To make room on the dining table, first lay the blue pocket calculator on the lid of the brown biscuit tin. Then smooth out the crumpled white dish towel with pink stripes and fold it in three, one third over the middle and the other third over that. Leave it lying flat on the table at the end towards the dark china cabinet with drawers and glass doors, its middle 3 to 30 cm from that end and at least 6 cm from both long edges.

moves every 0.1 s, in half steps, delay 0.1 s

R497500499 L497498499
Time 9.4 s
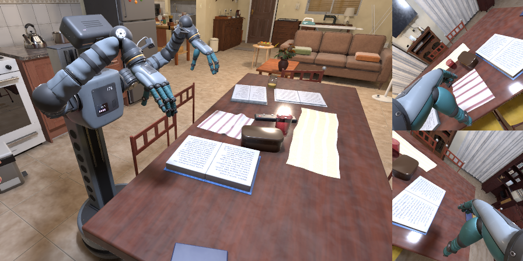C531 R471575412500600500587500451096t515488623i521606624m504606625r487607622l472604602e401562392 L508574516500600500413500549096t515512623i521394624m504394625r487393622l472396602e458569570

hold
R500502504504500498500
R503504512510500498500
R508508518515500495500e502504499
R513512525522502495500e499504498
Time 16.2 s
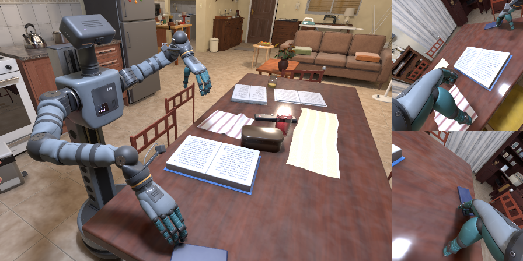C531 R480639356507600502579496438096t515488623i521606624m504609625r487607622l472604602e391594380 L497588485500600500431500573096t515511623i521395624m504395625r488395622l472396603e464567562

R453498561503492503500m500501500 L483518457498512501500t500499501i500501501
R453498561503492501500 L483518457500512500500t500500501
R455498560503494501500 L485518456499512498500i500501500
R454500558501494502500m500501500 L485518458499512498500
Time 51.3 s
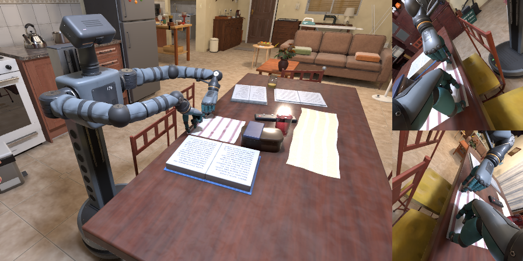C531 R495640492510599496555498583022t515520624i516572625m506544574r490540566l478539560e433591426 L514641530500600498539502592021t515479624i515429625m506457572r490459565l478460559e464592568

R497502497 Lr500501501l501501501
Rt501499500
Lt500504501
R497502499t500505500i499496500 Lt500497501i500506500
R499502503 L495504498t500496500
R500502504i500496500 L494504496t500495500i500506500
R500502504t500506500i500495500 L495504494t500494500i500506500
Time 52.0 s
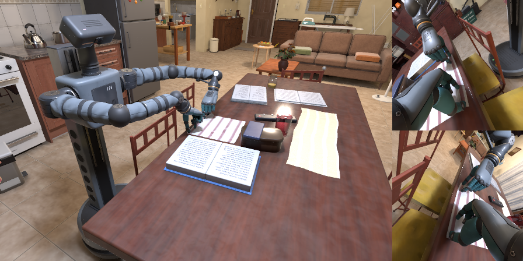C531 R496640493510599496555498583019t515523625i515570625m506543574r490540566l478539560e433591426 L514640530500600498539502592019t515479625i515431626m506457574r490460566l479461560e464591568

R500502504t500506500i500495500 L495504494i501506500
R500500504t500506500i500495500 L494504492t501494500i501506500
R500500504t500506500i500495500 L494504492t501493500i501506500
R500500504t500506500i500495500 L495504494i501506500
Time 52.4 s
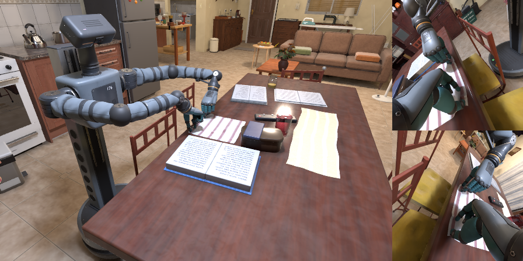C531 R496640494510599496556498583011t515528625i515565625m506543574r490540566l478539560e433591428 L514640529500600498539502592012t514475625i516438626m506457574r490460566l479461560e464591568

R500500504t500506500i500495500 L493504494t500493500i500506500
R500500504t501506499i501495500 L493504494t500493500i500506500
R500500504t501506499i501495500 L495504494t500493499i500506499
R500498504t501506500i501495500 L494502492t501492499i501507498
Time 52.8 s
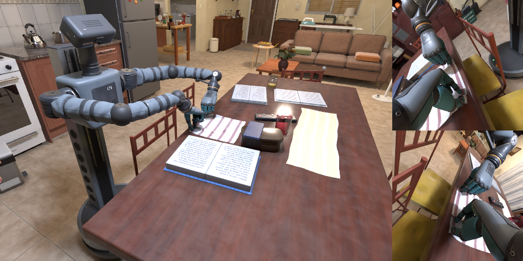C531 R497640495510599496556498583001t514535625i516559626m506544575r490540566l478539560e433591429 L513640528500600498539502592003t514469625i516445626m506457574r490460566l479461560e464591569

R500496504t500504500i500495500 L494502492t501492499i501506498
R500496504t500504500i500494500 L493500494
R499496503t500506500i501494499 L493498494t500499499
R498496501i501494498
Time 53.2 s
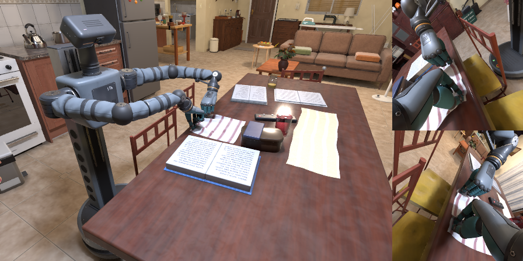C531 R498640496510599496556498583000t515540625i516554626m506544575r490540566l478539560e434591430 L513640527500600498539502592000t514464625i517449625m506457574r490460566l479461560e464592569

R497494499t500506499i501495498 L497496497
Rt500505498 L497494499
R497492499t501510496i502490497m500500498r500500498l501500499 L497490499t501495499i500501500
R499486498t502515494i503484494m500500497r500500497l501500497 L499486498t501489497i501506497m500500498r500500498l500500498
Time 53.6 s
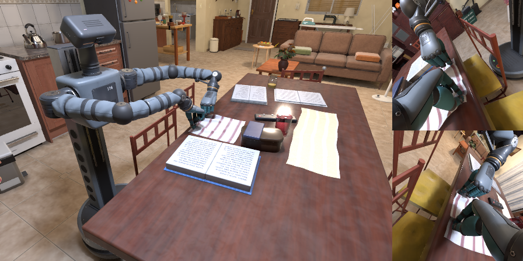C531 R498639496510599496555498583000t515542625i517553626m506544575r490540566l478539560e434591430 L512640527499600498539502592000t514465624i517450625m506457574r490460566l479461560e464591569

R499482498t502516494i503483494m500500497r500500497 L501482497t502484495i502512495m500500497r500500497l501500497
R500482496m500500497r500500497l501500497 L501480497t502484495i503513495m500500497
R500484496m500500497r500500497l501500498 L499484498m500500497r500500497l501499497
Rt503512496m500500497r500500497l501501498 Li502514494m500500497r500500497
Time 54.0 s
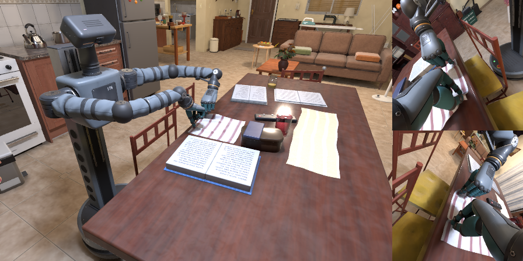C531 R498636496510599496556498583000t513547623i525546624m506544571r490540563l479539556e434590431 L513637526500600498539502592000t515463624i517449625m506457571r490460563l479461557e465591568

Rt502494502i492507502m500500497r500501498l500501499 L497498499m500500497l500500498
Rm500500501r500501501l500500501 Lm500500497r500499497l500500498
Ri494506502m500500503r500500503l500499503 Lt501484495m500500497l500500498
Rt505496501m500500505r500500504l500499504 Lm500500497r500499497l500499498
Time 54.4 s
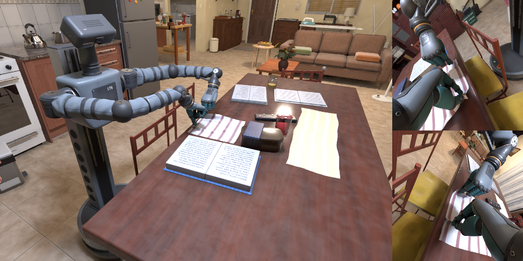C531 R499635495510599496556498583000t509547623i519548625m506544568r490541560l479540555e434589431 L513636526499600498539502592000t515463624i518449625m506457568r490460560l479460554e465591568

Rr500500503 Lm500500497l500499498
Rt505496501i500504501m500500503r500500502l500500502 Li501515494m500499498r500499498
Rr500500502 Lm500499498l500499499
Ri501505501 Lm500499499r500499499l500499499
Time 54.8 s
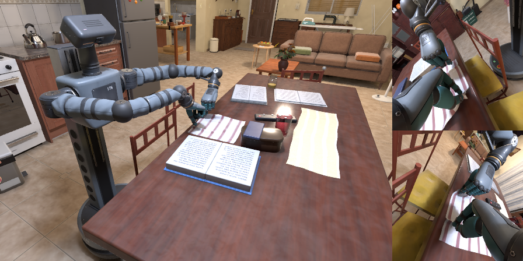C531 R499635495510599496556498583000t508545622i518547624m506544574r490540565l479539559e434589431 L513636526499600498539502592000t514463625i516449625m506456564r490459557l478459552e465591568

Lm500499499r500499499
Rt505498501i501505502
Rt504498501 Li503515494r500499499
hold
Rr500500499
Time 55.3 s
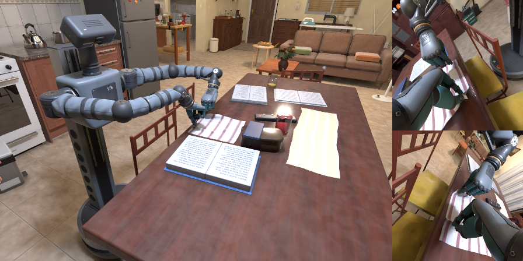C531 R499635495510599496556498583000t509545622i520547625m506544574r490540566l479539559e434589431 L513636526499600498539502592000t516463625i520449626m506455563r490457556l478458551e465591568

Rt504499500i501502501m500500499l500500499
Rm500500498r500500498
Rt503499500l500500498
Rm500500498
R495500498501500502500t503491502i500508503m500500499l501500500
R493500499503498503500t502480502i498520503m500500501r500500501l500500501
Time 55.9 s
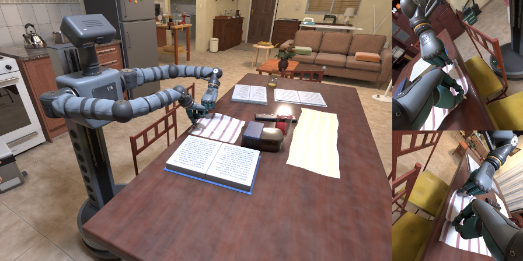C531 R499635495510599496556498583000t509546621i520547625m506544572r491540564l479539558e434589431 L513636526499600498539502592000t515462624i523451625m506455563r490457556l478458551e465591568

R494500496503498503500t503475502i498525502m500500503r500500502l500500502
R494500496i498520500
R494500496502498504500t501491500
Rt501498500i498504498
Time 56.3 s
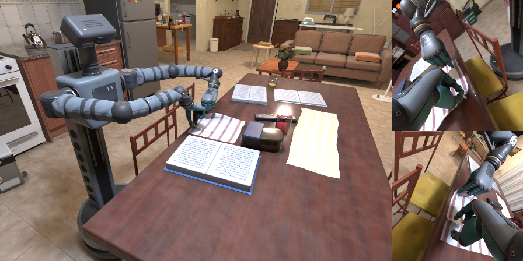C531 R498635495508600498555498584019t512523624i519570628m506544574r491540566l479539559e434590430 L513636526499600498539502592000t515462624i523451625m506455563r490457556l478458551e465591568

R493500499502498504500t501500500i498500499
R492502497502498504500t501500500
R494502496503498503500
R494500496i499499500
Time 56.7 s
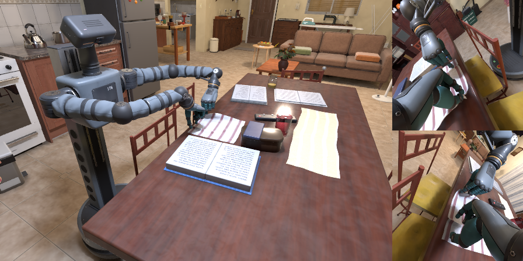C531 R497636495505600499553498585023t513520624i517573626m506544574r491540566l479539559e434591430 L513636526499600498539502592000t515462624i523451625m506455563r490457556l478458551e465591568

R494500496502500504500t501501501
R494506496
R495524498i499499499 L497498499
R496532500t501503500i499494499
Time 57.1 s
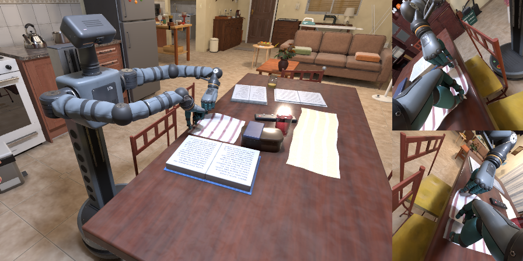C531 R496637494502600501553498585022t514521624i516573626m506544574r491540566l479539559e433592430 L513636526499600498539502592000t515462624i523451625m506455563r490457556l478458551e465591568

R497520503t501505500
R500506504t501502500
R500506504t501500500i500496500
R500506504i500496500
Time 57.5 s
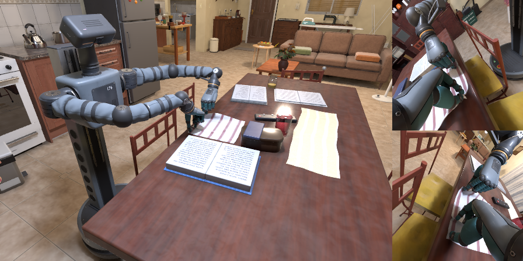C531 R497640495503600501553498585018t514522625i515568625m506544574r491540566l479539559e434594431 L513636526500600498539502592000t515462624i523451625m506455563r490457556l478458551e465591568

R500506504i500496500
R500506504502498499500i500496500
R500506504i501496500
R500506504i501496500
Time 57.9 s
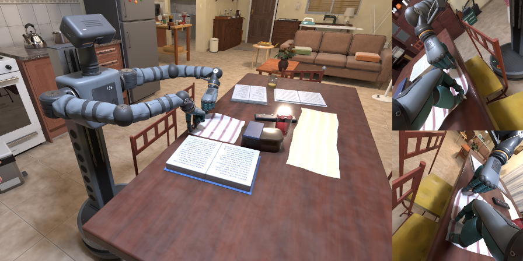C531 R497640496502600501553498585020t514519625i515563625m506544574r491540566l479539559e434594432 L513636526499600498539502592000t515462624i523451625m506455563r490457556l478458551e465591568

R500506504i500495500
R500504504i500496500
R500504504i500495500
R501502506i501495500
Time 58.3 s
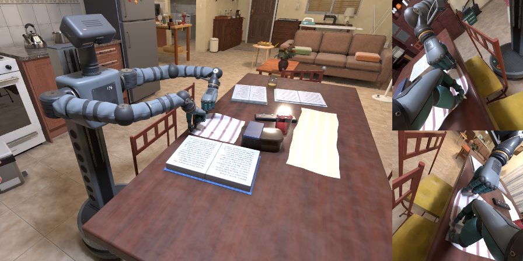C531 R498640497502600501553498585017t515519625i516558625m506544574r491540566l479539559e434594434 L513636526499600498539502592000t515462624i523451625m506455563r490457556l478458551e465591568

R498502505i501495500
R497500503i501495500
R498498501i500495499
R498498501i500495499
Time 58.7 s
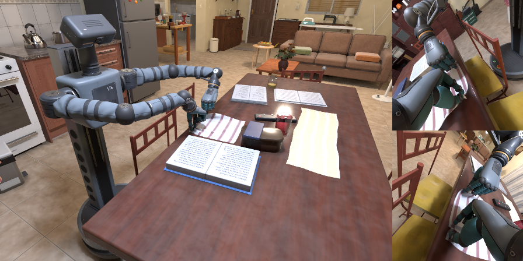C531 R498640498502600501552498585013t515520625i517553626m506544574r491540566l479539559e434594435 L513636526499600498539502592000t515462624i523451625m506455563r490457556l478458551e465591568

R496496502t500505500i500498500
R496492500t501510498i501494498m500500498r500500499l500500499
R497486499t501516497i502489496m500500497r500500497l501500497
R500482496t501515496i502487494m500500497
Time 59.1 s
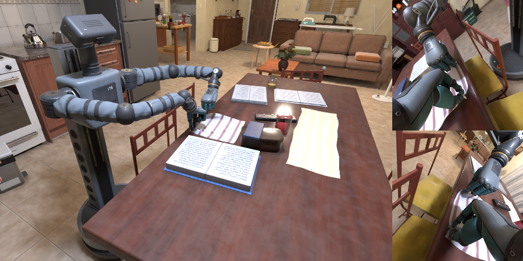C531 R499640498502600501552498585006t515525624i517548624m506544574r491540566l478539559e434594435 L513636526499600498539502592000t515462624i523451625m506455563r490457556l478458551e465591568

R501480497t500513497i502489495m500500497r500500497l501501497
R499482498t500513497i501488494m500500497r499500497l501501498
Rm500500497l500500498
Rt501514496m500500497r500500497l500500498
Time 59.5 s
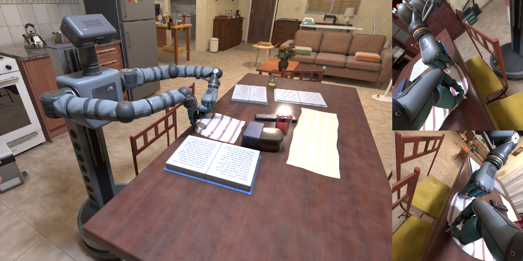C531 R500636498503600501552498585000t515530624i519545624m506544570r490540562l479540556e435592436 L513636526500600498539502592000t515462624i523451625m506455563r490457556l478458551e465591568

Rm500500497l500500498
Rm500500497r500501497l500501498
Rm500500497l500501498
Rm500500497r500501498
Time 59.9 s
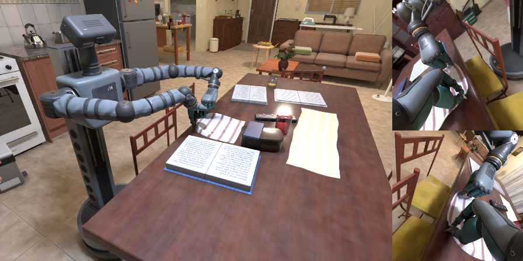C531 R500636498503600501552498585000t515531624i519545624m506544566r490540559l479540553e435592436 L513636526499600498539502592000t515462624i523451625m506455563r490457556l478458551e465591568

Rm500501498r500501498l500501499
Rm500501498l500501499
Rr499501499
Rr499502499
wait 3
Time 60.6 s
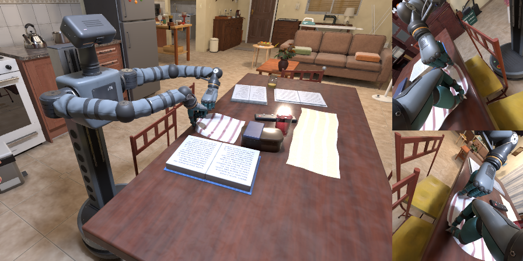C531 R500636498503600501552498585000t515531624i519545624m506545562r490543556l478542551e435592436 L513636526499600498539502592000t515462624i523451625m506455563r490457556l478458551e465591568

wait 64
R494476496499500498500e502482499 L496476502498500496500
R490452493498500495500e498464490 L497452503496500491500
R489440490493500490500e497450488 L496438502496500486500e491482509
R491436489492500488500e496448491 L497432499494500483500e489478509
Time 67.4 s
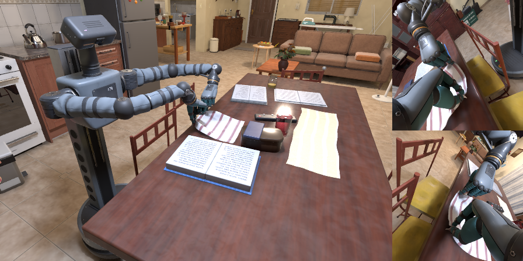C531 R499629497505600500552498585000t515531624i519545624m506545562r490543556l478542551e434588434 L514629527504600496539502592000t515462624i523451625m506455563r490457556l478458551e464590569

R494426487491500484500e492446493 L498424495491500480500
R496418486488500479500 L499418492490500478500
R496412486488500479500 L498412490490500478500
R495412485489500481500e484440503 L497412488493500479500
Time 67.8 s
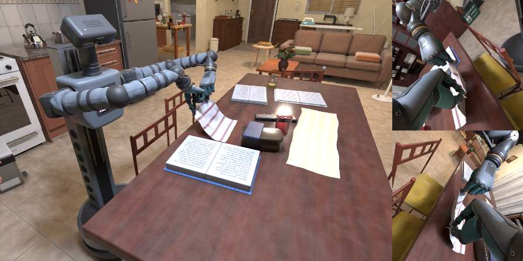C531 R499612494519598492552497585000t515531624i519545624m506545562r490543556l478542551e432575431 L514612525519598489539502592000t515462624i523451625m506455563r490457556l478458551e461586572

R495414485487500482500e479436507 L496414486493500479500
R493414484486500480500e478442505 L493414485491500480500
R493414484489500481500e477452504 L493414484491500480500
R492416482490500483500e476452506 L492416482493500479500
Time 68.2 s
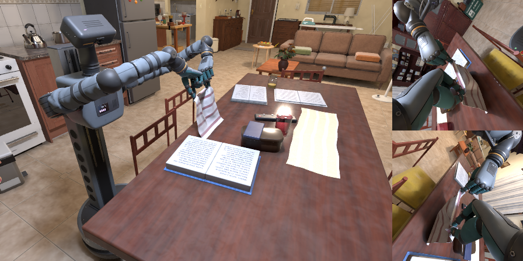C531 R499593490533593482552498586000t515531624i519545624m506545562r490543556l478542551e427562430 L514593522534592483540502592000t515461624i523451625m506455563r490457556l478458551e460583572

R491418475490500483500e471452504 L491418475494500481500
R490422467490500483500e472460495 L488424464493500484500
R484440446492500486500e473476470 L483446442494500487500
R479462424493500490500e476494443 L478466422495500489500
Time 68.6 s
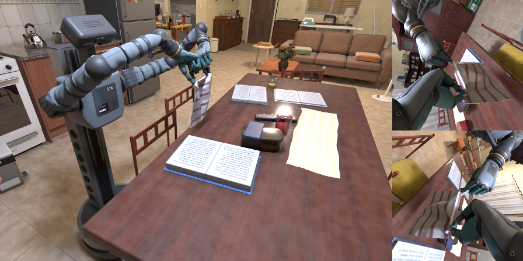C531 R498575484544586476551498586000t515531623i519545624m506545562r490543556l478542551e421551430 L513576516546586478540502592000t515461624i523451625m506455563r490457556l478458551e462578569

R477484410e476508427 L477484410497500493500
R475496406498500496500e472512425 L475496406
R475500406e468514429 L475502406498500496500
R475502406497500499500 L473500407
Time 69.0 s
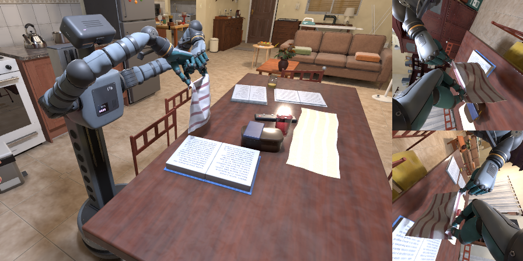C531 R493572464548584474551498586000t515531623i519545624m506545562r490543556l478542551e414551414 L508573496550584477540501592000t515461624i523451625m506455563r490457556l478458551e465575564

R473502407497500499500 L473498407498502496500
R473500407499500498500 L475498406
R475500406499500498500 L475500406497500497500e519480454
R477500405497500497500e459522453 L475500406e517478451
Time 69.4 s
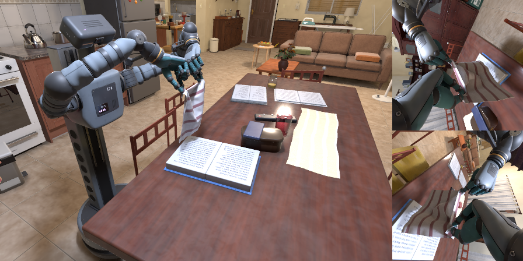C531 R488572443550582473551498586000t515531623i519545624m506545562r490543556l478542551e406556400 L503573475551582476540501592000t515461624i523451625m506455563r490457556l478458551e470572556

R477500405e459520459 L476498408498500496500e518478443
R477500405499500498500 L478500407498500495500e517478435
R479500406498500496500 L480500408498500495500
R482500407496502495500 L481500410498500495500
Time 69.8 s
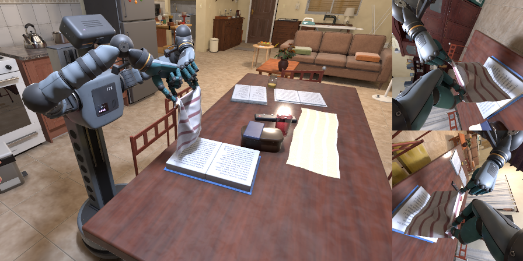C531 R483573422551581472551498586000t515531623i519545624m506545562r490543556l478542551e396561390 L498573454554581475540501592000t515461624i523451625m506455563r490457556l478458551e474567544

R483502409496502495500 L484502411497500493500
R484502411498500495500 L486502410497500493500
R486502410498500495500e477518484 L486502410497500493500
R487502409496500495500e482514489 L486502412497500493500
